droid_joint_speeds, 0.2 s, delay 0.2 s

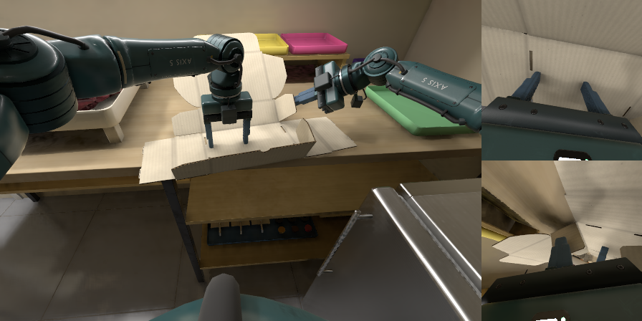R joints 87 47 -83 71 -58 49 -89, 653 -197 71, 46 68 -57, -82 7 -57, 0. L joints 104 0 -110 54 -67 82 -123, 558 -5 15, 1 0 -100, 11 -99 0, 80. Torso joints 259. Base. Head -4 42. Camera 111 -6 344, 74 -5 -67, -7 -100 0

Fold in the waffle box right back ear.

[0.00, -0.09, 0.01, 0.01, 0.00, 0.08, -0.06, 1.00, 0.00, 0.00, 0.00, 0.00, 0.00, 0.00, 0.00, 0.18, 0.000, 0.000, 0.000, 0.00, 0.00, 0.00]
